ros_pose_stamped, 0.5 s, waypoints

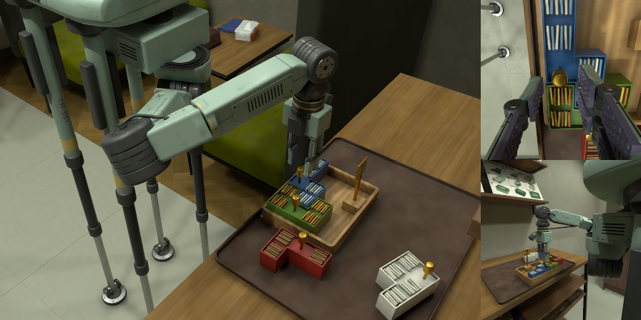R 551 24 981, 0 0 -100, 100 -1 0, 36. Base. Camera 933 -673 1653, -47 59 -65, 78 62 0
pose: {position: {x: 0.5507, y: 0.0237, z: 0.9809}, orientation: {x: 0.710, y: 0.704, z: 0.000, w: 0.001}}
gripper: {position: 0.0357}
base: {forward: 0.0000, left: 0.0000, turn_left: 0.000}

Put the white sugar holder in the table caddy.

pose: {position: {x: 0.6996, y: -0.0318, z: 0.9976}, orientation: {x: 0.759, y: 0.651, z: 0.001, w: 0.001}}
base: {forward: -0.0001, left: -0.0001, turn_left: 0.000}
